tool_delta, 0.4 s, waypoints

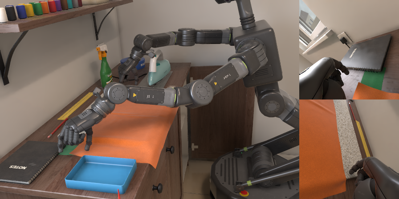R -139 464 1340, -5 99 16, -82 5 -57, 48, tips 15 4 124, 15 90 125, 6 44 74, -10 40 66, -22 40 59. L -278 472 789, -27 95 -16, 80 31 51, 47, tips 15 -4 124, 15 -89 125, 6 -44 74, -10 -40 66, -21 -39 60. Camera 1301, -3 38 93, 100 7 0

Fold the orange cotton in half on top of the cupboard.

R495499472499500501501t500500500i500500500m500500500l501499501 L500490474500501502501t500500500i500501501m500500500r500500500l500499500
